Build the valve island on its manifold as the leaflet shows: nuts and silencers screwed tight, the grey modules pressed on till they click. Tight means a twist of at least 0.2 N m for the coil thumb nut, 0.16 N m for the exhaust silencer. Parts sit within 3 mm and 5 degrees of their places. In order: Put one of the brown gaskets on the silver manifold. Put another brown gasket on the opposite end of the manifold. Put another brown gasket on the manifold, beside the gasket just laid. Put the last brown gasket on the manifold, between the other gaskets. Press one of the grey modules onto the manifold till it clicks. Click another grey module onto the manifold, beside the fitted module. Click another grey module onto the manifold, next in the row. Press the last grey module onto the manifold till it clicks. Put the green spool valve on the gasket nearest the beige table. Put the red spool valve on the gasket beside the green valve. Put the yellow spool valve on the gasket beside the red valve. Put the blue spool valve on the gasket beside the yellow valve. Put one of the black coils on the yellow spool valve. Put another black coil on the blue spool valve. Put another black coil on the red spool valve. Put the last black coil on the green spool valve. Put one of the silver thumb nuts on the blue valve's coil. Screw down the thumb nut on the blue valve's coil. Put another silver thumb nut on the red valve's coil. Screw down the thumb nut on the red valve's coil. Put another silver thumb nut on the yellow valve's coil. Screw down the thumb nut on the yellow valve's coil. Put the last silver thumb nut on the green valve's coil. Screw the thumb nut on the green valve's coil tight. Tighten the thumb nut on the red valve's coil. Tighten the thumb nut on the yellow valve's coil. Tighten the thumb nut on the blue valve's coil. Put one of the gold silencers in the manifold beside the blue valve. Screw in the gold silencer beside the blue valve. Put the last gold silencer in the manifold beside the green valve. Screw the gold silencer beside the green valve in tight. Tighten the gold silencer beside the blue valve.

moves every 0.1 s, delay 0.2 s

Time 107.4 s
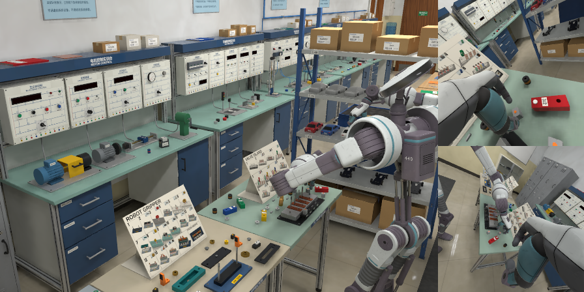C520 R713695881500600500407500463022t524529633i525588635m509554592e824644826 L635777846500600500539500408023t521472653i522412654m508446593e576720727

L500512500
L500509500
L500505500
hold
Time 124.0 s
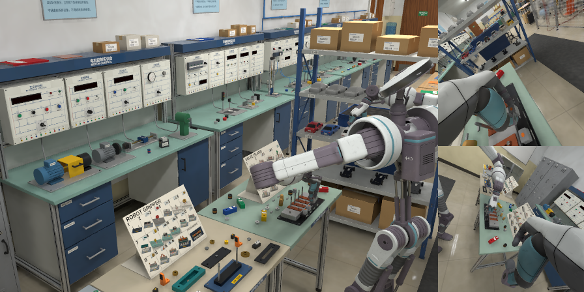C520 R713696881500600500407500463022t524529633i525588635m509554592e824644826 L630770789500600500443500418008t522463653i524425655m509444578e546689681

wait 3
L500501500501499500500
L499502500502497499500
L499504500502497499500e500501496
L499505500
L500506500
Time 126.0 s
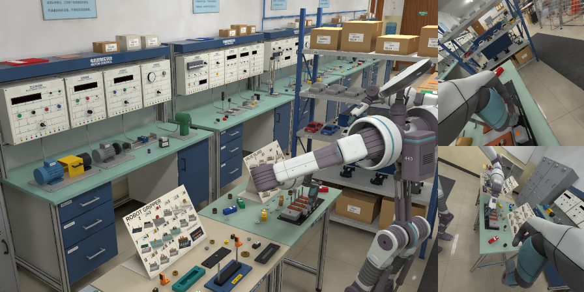C520 R713696881500600500407500463022t524529633i525588635m509554592e824644826 L630777789501600502445502416008t522463653i524425655m509444578e547692680

L500502500
L500502500
L500502500
L500503500
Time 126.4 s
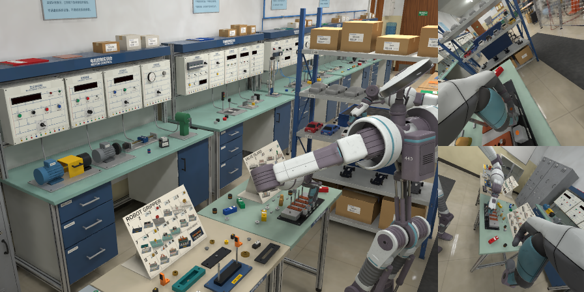C520 R713696881500600500407500463022t524529633i525588635m509554592e824644826 L630777789501600502445502416008t522463653i524425655m509444578e547692680

hold
L500503499
L500504499
L500500500
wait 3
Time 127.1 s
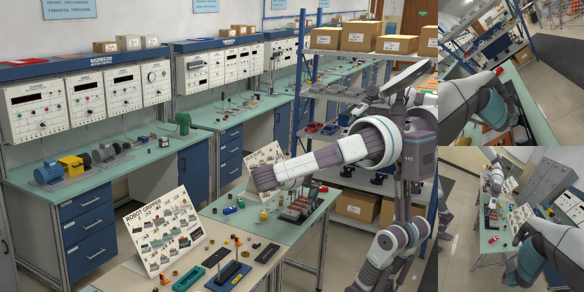C520 R713696881500600500407500463022t524529633i525588635m509554592e824644826 L630777789501600502445502416008t522463653i524425655m509444578e547692680

hold
hold
Lt504481495i503518494
Lt502491498i501508498
Lt500501500i500499500
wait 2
Lt500501500i500500499
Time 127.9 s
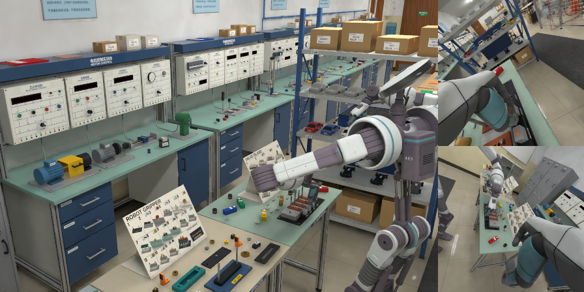C520 R713696881500600500407500463022t524529633i525588635m509554592e824644826 L630777789501600502445502416010t522464653i523423655m509444578e547692680

Lt500502500i500499500
Lt500504500i499496500
hold
Lt500501500i499497500m500500502
Lt500499500i500498500m500501506
L500498500m500500505
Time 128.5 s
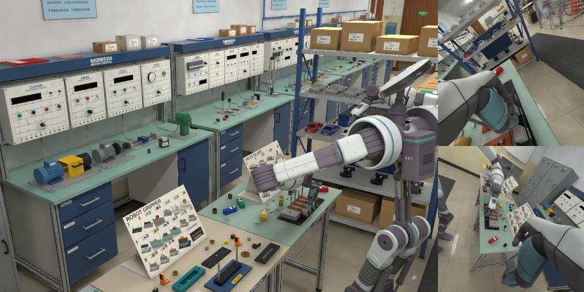C520 R713696881500600500407500463022t524529633i525588635m509554592e824644826 L630778789501600502445502416016t521468653i523420655m509444578e547692680

L500496500t500498500m500499505
L500492500m500498505
L500488500m500503506
L499484507500496500500m500502505
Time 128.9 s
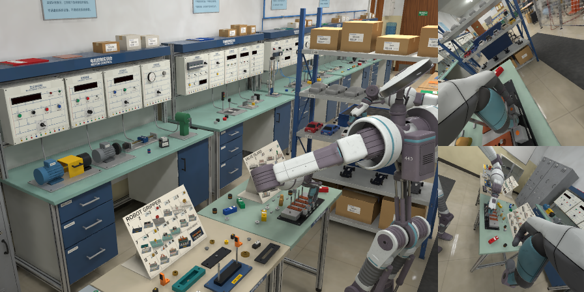C520 R713696881500600500407500463022t524529633i525588635m509554592e824644826 L630777789501600502445502416016t521467653i523418655m509444584e547692680

L496483517500490500500m500501505
L496481528499484500500
L497478536499478500500
L500478540500474501500
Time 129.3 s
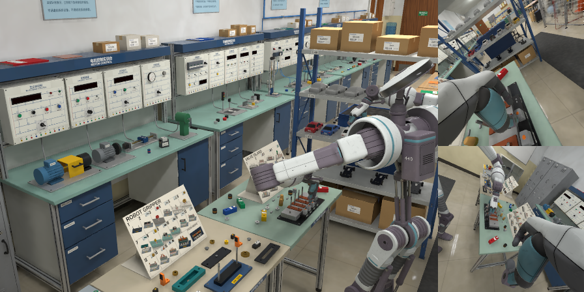C520 R713695881500600500407500463022t524529633i525588635m509554592e824644826 L629771792501600503451503413014t521466653i523418655m509446591e547692680

L503482539500472501500e513521535
L507487537500472501500e517523540
L509491536500472501500e521525542
L508496535500472501500e524527543
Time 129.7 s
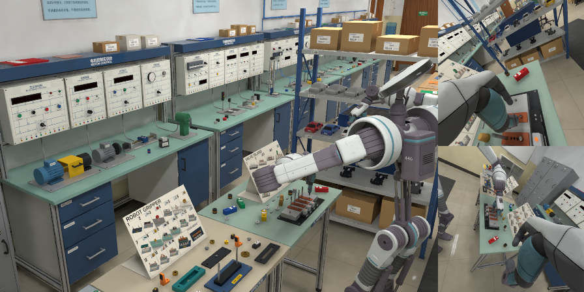C520 R713696881500600500407500463022t524529633i525588635m509554592e824644826 L629762807501600501484501401014t521466653i523418655m509446593e551699691

L504500534500471502500e526525542
L496505534500471502500e527523539
L489507535500472502500t500501500e526519536
L481513535500472501500t500504500i499496499e525517532
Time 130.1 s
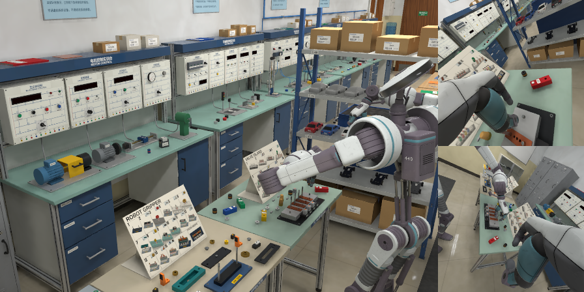C520 R713696881500600500407500463022t524529633i525588635m509554592e824644826 L631760824501600501529500404014t521466653i523418655m509446593e563711712

L475518534500471501500t500506500i499494499e524516530
L473519531500472501500i499495500e524514527
L476521527500474502500e525513525
L482519521500477502500e523512521
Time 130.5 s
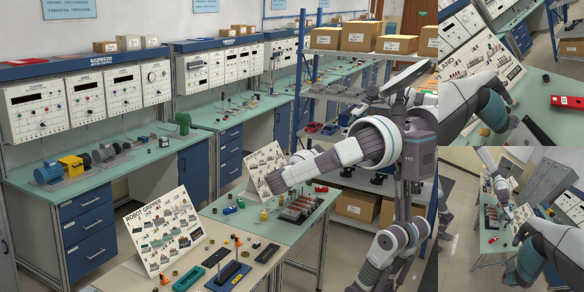C520 R713695881500600500407500463022t524529633i525588635m509554592e824644826 L624764836501600500561500421019t521470653i522414654m509445593e570716722

L488518514500481501500e521511517
L494517507500485501500e516510512
L496512504500489502500
L499508501500493501500
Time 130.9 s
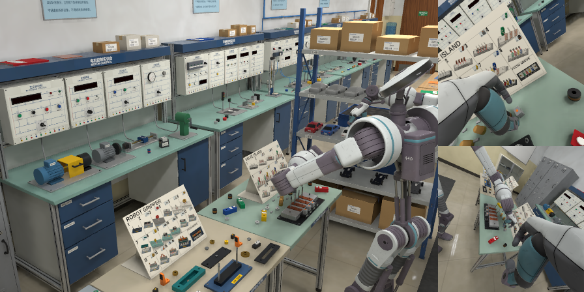C520 R713696881500600500407500463022t524529633i525588635m509554592e824644826 L616772845501600500584499445023t521472653i522412655m509445593e579721730

hold
hold
hold
hold
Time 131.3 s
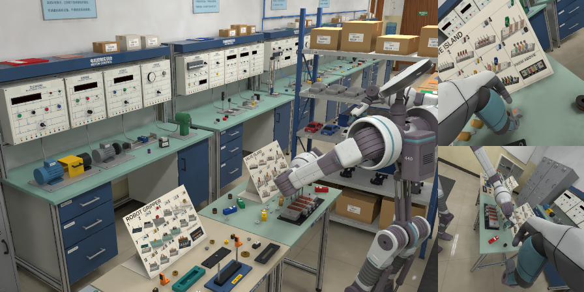C520 R713696881500600500407500463022t524529633i525588635m509554592e824644826 L615776846500600500589499455023t521472653i522412655m509445593e583723733

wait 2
L497505500500498500500
L495509500500497500500
L496513499
L498512500501499500500
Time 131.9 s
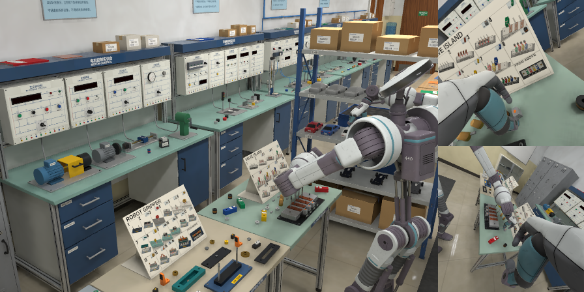C520 R713695881500600500407500463022t524529633i525588635m509554592e824644826 L615776846500600500590500456023t521472653i522412655m509445593e583723733

R500500500 L499511500
L500509500
hold
hold
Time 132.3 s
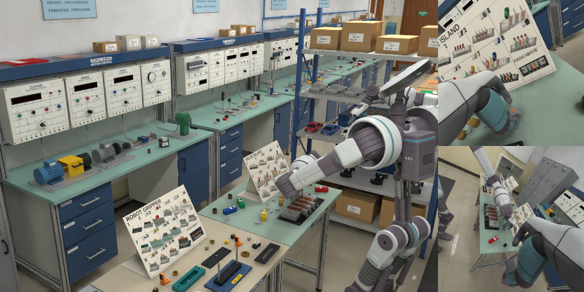C520 R713696881500600500407500463022t524529633i525588635m509554592e824644826 L614781846500600500591500458023t521472653i522412655m509445593e584725732

L500500500
Lt500497500i500504500
Lt500495500i501506500
Li501506500
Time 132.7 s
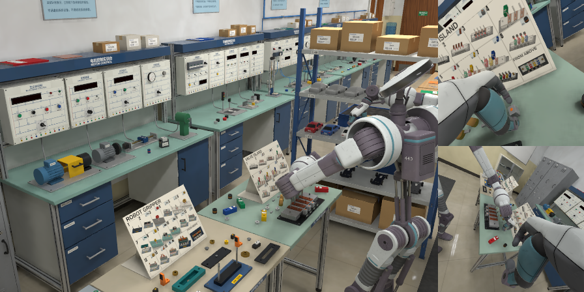C520 R713696881500600500407500463022t524529633i525588635m509554592e824644826 L614782846500600500591500458022t521472653i522413655m509445593e585726731

Lt500496500i501506500
Lt500497500i501505500
Lt500497500i501505500
Lt500497500i500505500
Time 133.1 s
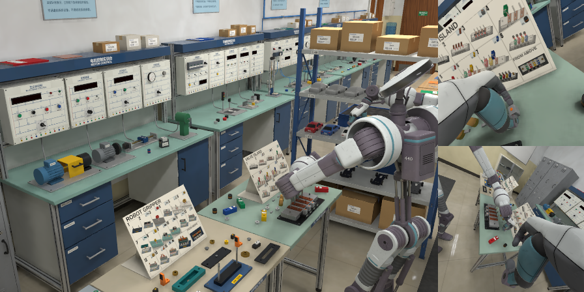C520 R713696881500600500407500463022t524529633i525588635m509554592e824644826 L614782846500600501591500458014t521467653i523420655m509445593e585726731

Lt500496500i500505500
Lt500497500i500504499
Lt501490497i502511496m500500497
Lt502482494i503518493m500501496
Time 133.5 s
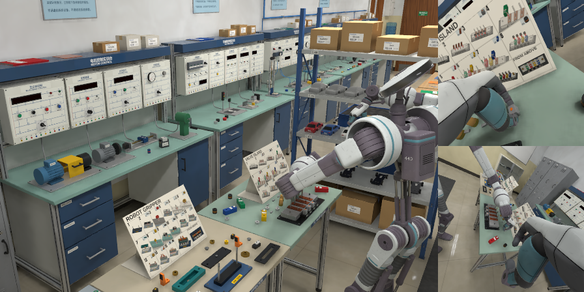C520 R713696881500600500407500463022t524529633i525588635m509554592e824644826 L614782846500600501591500458010t521465653i523423656m509445593e585726731

Lt502480494i503519493m500501496
Lt502479494i503519493m500500496
L500493500500502500500m500500496
L500480500500506500500m500500496e489489499
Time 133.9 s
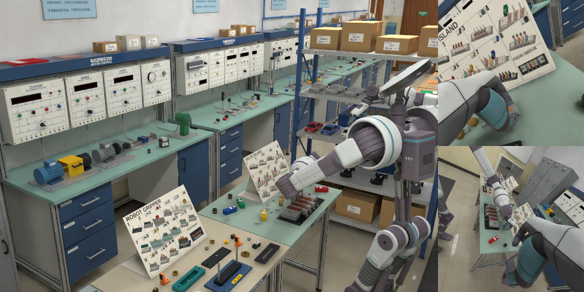C520 R713696881500600500407500463022t524529633i525588635m509554592e824644826 L614782846500600501591500458007t521464653i524425654m509446588e585726731

L500464500500512500500m500500496e481481498
L500450501499517500500e476475497
L499442500499520500500m500500496e473471496
L500435500500522499500e472467495
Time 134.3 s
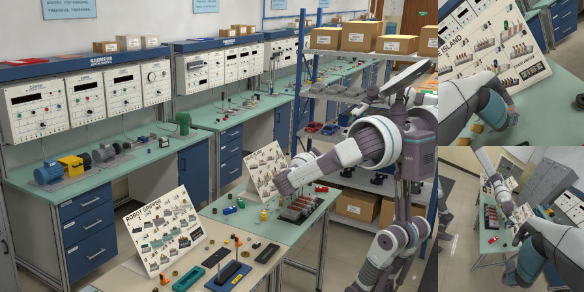C520 R713695881500600500407500463022t524529633i525588635m509554592e824644826 L614772846500600501585501447008t521464653i524425654m509446584e580722731

L502442496500525499500m500499497e472469490
L506457488499527499500e474475483
L511479478499528499500e476484474
L514497471500528499500e478491467
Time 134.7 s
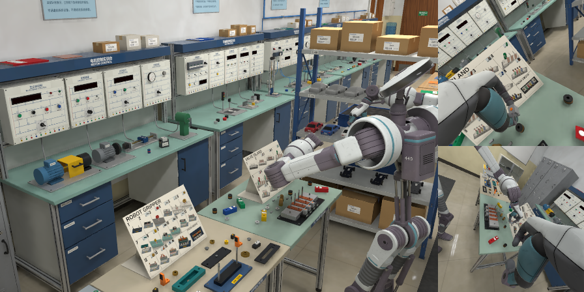C520 R713696881500600500407500463022t524529633i525588635m509554592e824644826 L615748845499600501563501422008t521463653i524425654m509445580e569709728

L516511465499528499500e481496462
L518518463499528499500e483497461
L518518463500528498500
L519519462500528498500
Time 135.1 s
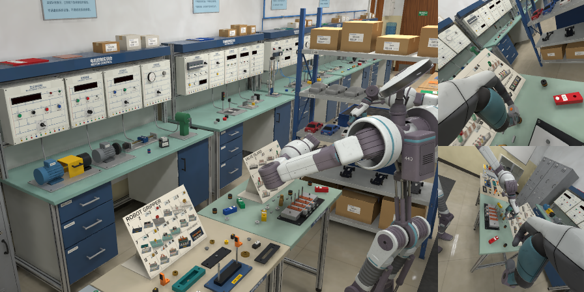C520 R713696881500600500407500463022t524529633i525588635m509554592e824644826 L621748833498600500528500404008t521463653i524425654m509445579e560704716

L519520462499528498500
L519520463499528499500
L518520464499528499500
L517520465499526498500e491489479
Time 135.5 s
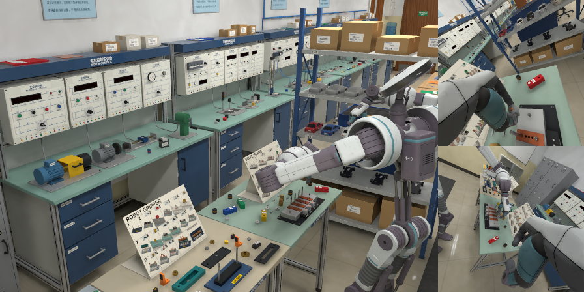C520 R713696881500600500407500463022t524529633i525588635m509554592e824644826 L629755818499600500488500401008t521463653i524425654m509445579e555703702

L515520469499523498500e493490484
L513521474500520498500e495494488
L509521481500515499500
L506521487499509499500
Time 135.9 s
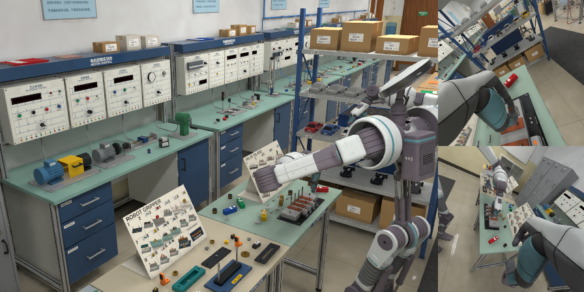C520 R713696881500600500407500463022t524529633i525588635m509554592e824644826 L636764803499600501451500413008t521463653i524425654m509445579e551699692

L503515494499505499500
L501508497
hold
L500500500
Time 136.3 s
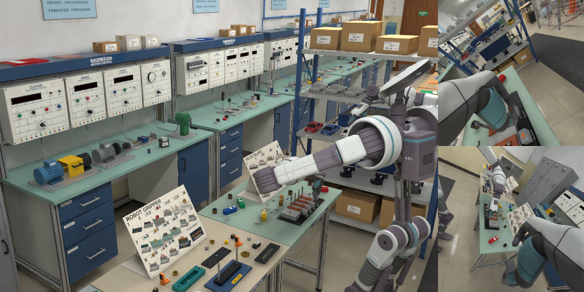C520 R713696881500600500407500463022t524529633i525588635m509554592e824644826 L638770800500600500443500418008t521463653i524425654m509445579e551699691

hold
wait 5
L500501500501499501500
L499502501502496501500
L499504500502495501500
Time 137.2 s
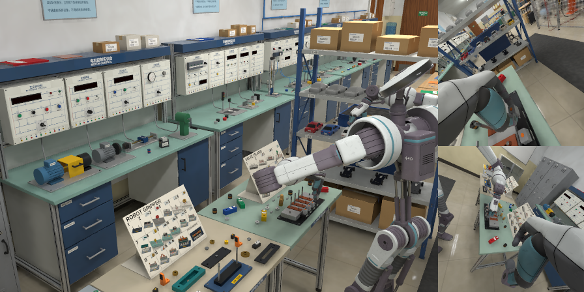C520 R713696881500600500407500463022t524529633i525588635m509554592e824644826 L638770800500600500443500418008t521463653i524425654m509445579e551700691

L499505500
L500506500
L500506500
L500507500
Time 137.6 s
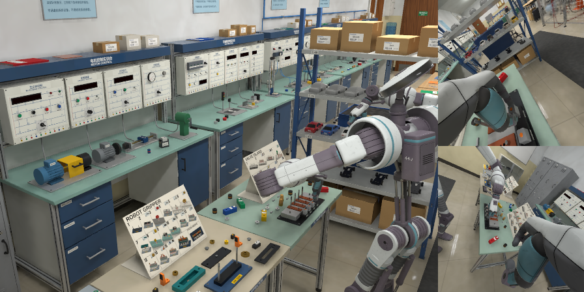C520 R713696881500600500407500463022t524529633i525588635m509554592e824644826 L637772800499600502447501415008t521463653i524425654m509445579e552702689

L500506500t504479494i503519494m500499499
L500506500
L500505500
L500503500
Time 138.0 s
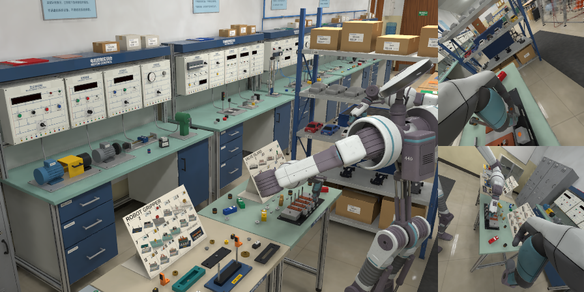C520 R713696881500600500407500463022t524529633i525588635m509554592e824644826 L637775800499600502447501415008t521463653i524425655m509444579e553703689

L500502500
L500502500
L500503500
L500503500
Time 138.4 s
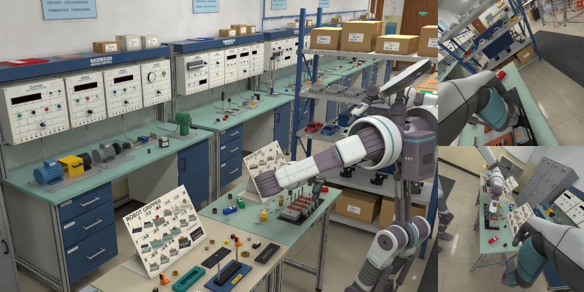C520 R713696881500600500407500463022t524529633i525588635m509554592e824644826 L637776800499600502447501415008t521463653i524425655m509444579e553704689

hold
L500502500
hold
L500502500
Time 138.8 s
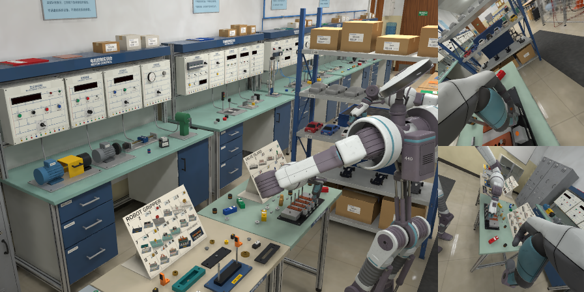C520 R713696881500600500407500463022t524529633i525588635m509554592e824644826 L637777800499600502447501415008t521463653i524425655m509444579e553704689

L500502500
L500503500
hold
L500500500
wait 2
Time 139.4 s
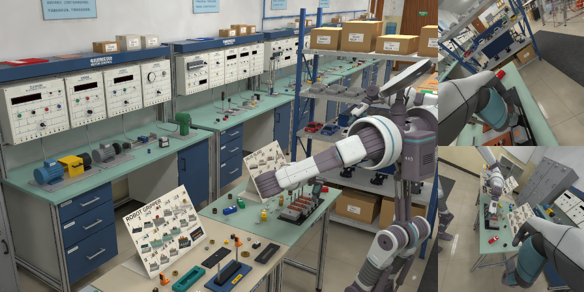C520 R713696881500600500407500463022t524529633i525588635m509554592e824644826 L637777800499600502447501415008t521463653i524425655m509444579e553704689

hold
hold
hold
Lt503481494i503519493
Lt501491498i501509498
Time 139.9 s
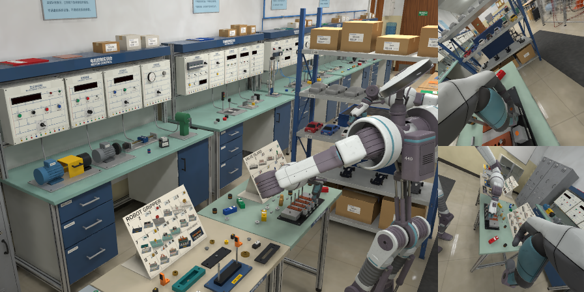C520 R713696881500600500407500463022t524529633i525588635m509554592e824644826 L637777800499600502447501415011t521465653i523424656m509444579e553704689

Lt500501500i500500501
Li500499500
hold
Lt501500500i500499499
Lt501501500
Lt500503500i499497500
Lt500504500
Lt500502500i500497500m500501502
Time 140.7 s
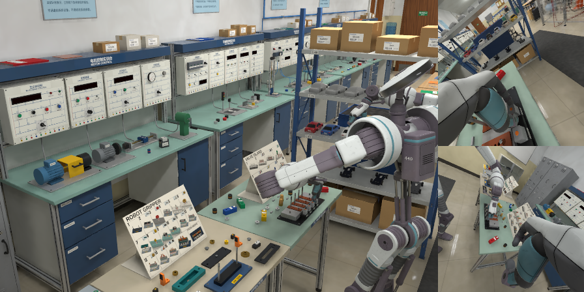C520 R713696881500600500407500463022t524529633i525588635m509554592e824644826 L637777800499600502447501415013t522466653i523422655m509444579e553704689

Lt500499500i500497500m500499505
L500499500m500500506
L500496500t500498500m500501509
L500492500
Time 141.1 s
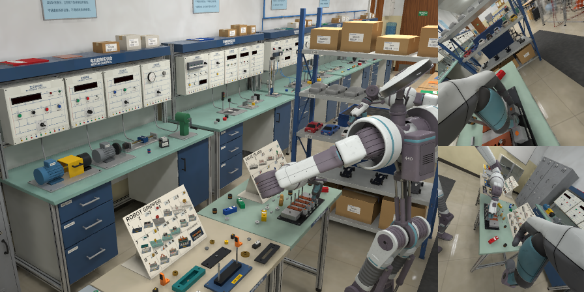C520 R713696881500600500407500463022t524529633i525588635m509554592e824644826 L637777800499600502447501415016t522468653i523418655m509444582e553704689

L500488500m499500503
L500482500m499500503
L500473500
L500461501t500504500i499496499
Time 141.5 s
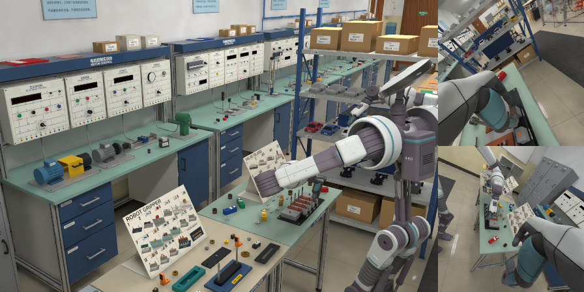C520 R713696881500600500407500463022t524529633i525588635m509554592e824644826 L637774800498600502447501415015t522466653i523417655m509445589e553703689

L500448501t500507500i499493499m500500502
L491444501499498500500t500510500i499490500e488472502
L477448502500495501500t500511500i499489500e487469494
L460459502500492502500t500511500i499489500
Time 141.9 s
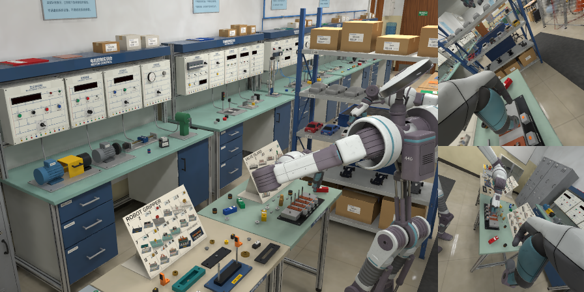C520 R713696881500600500407500463022t524529633i525588635m509554592e824644826 L637756800498600503447501415022t522471653i523412654m508445592e550697690

L445470502501489502500t500511500i499489500
L437478501501487503500t500511500i500490500
L435480502501486503500t500512500i500490500
L435480503500486504500t500512500i500489500
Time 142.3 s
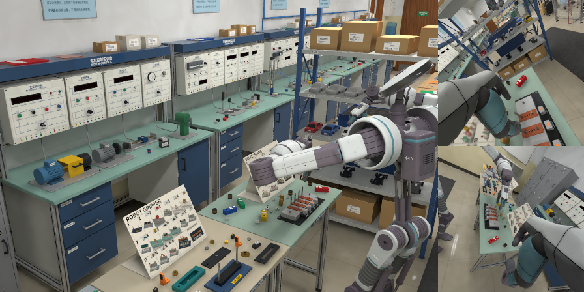C520 R713696881500600500407500463022t524529633i525588635m509554592e824644826 L619740801495600503459501409043t521485653i521398655m508445593e545685683

L435480503500486504500t500511500i500489500e495478478
L436480503500486504500i500493500
L436480502500486504500
L436480502500487504500
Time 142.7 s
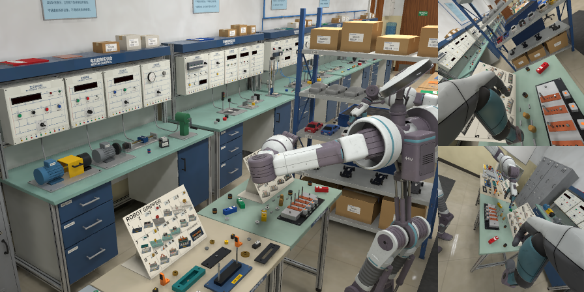C520 R713696881500600500407500463022t524529633i525588635m509554592e824644826 L592731802490600502478500402064t521499653i521384655m508445593e542677672

L435480502500487504500
L436480503500486504500
L436481503500486505500e498488496
L436480504500486505500e498488499
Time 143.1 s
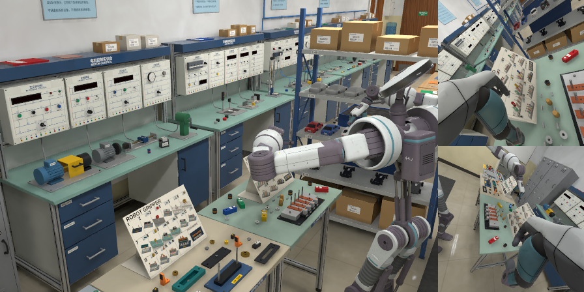C520 R713696881500600500407500463022t524529633i525588635m509554592e824644826 L565723802486599500497500400067t521501653i521383655m508445593e542671666

L436480503500486505500
L443493503499488504500
L453516502499490503500
L470541501499494503500
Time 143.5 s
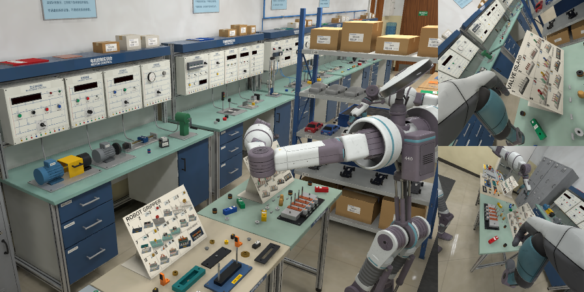C520 R713695881500600500407500463022t524529633i525588635m509554592e824644826 L535715804481598496519500402067t521501653i521383655m508445593e541666666

L487558500
L499567500e504519501
L503570499501500501500e504520502
L503568499
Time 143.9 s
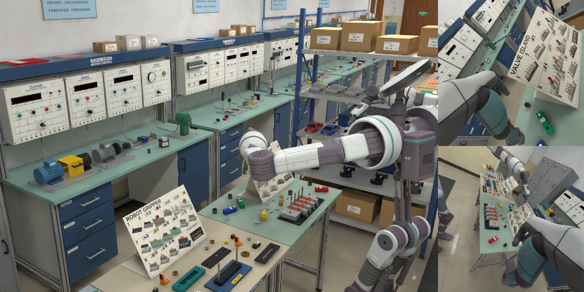C520 R713696881500600500407500463022t524529633i525588635m509554592e824644826 L527732804479598493525499403067t521501653i521383655m508445593e542671667

L503567499
L502557500
L502549500
L502539499
